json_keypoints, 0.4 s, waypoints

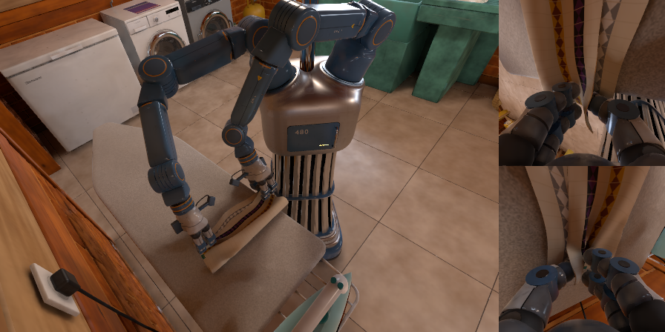R 559 -369 910, 39 26 -88, 63 63 46, 1, tips 0 -13 116, 17 11 117, -17 11 117. L 391 -187 908, 32 32 -89, -63 -63 -45, 3, tips 0 14 116, 17 -11 117, -16 -11 118. Camera 911 -173 1586, -68 -7 -73, 1 100 -10
{"right": {"points": [512.2, -400.3, 1015.9, 552.2, -375.5, 905.0, 565.5, -362.2, 914.8], "thumb": [0.0, -13.0, 115.7], "index": [16.8, 10.9, 117.0], "middle": [-17.2, 10.6, 116.8]}, "left": {"points": [352.2, -225.6, 1015.2, 383.5, -194.1, 903.1, 398.0, -179.7, 913.5], "thumb": [0.0, 14.5, 115.9], "index": [17.0, -10.9, 117.5], "middle": [-16.0, -11.1, 117.5]}}

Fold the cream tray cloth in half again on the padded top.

{"right": {"points": [516.2, -395.8, 1022.9, 543.2, -384.1, 904.8, 570.3, -357.0, 921.0], "thumb": [0.0, -25.2, 116.3], "index": [14.8, 23.7, 117.7], "middle": [-14.9, 22.8, 117.6]}, "left": {"points": [356.6, -221.3, 1023.2, 375.3, -203.0, 904.2, 402.8, -175.6, 920.2], "thumb": [0.0, 24.7, 116.0], "index": [15.2, -23.9, 116.9], "middle": [-15.4, -23.7, 117.0]}}
